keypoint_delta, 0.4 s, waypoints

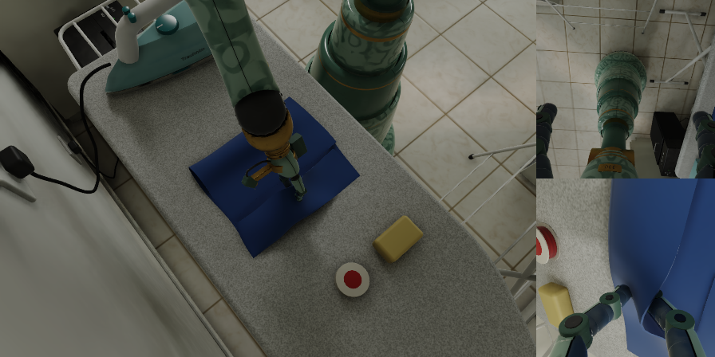R 51 609 201, 33 85 -40, -54 52 66, 0, tips 0 -2 97, 0 7 99. L 468 299 416, 0 100 0, -77 0 -63, 83, tips 0 50 96, 0 -49 97. Camera 1533, 1 94 35, 100 -1 0

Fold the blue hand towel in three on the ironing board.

R491484511t500520487i500469479 L500500500500500500500500500
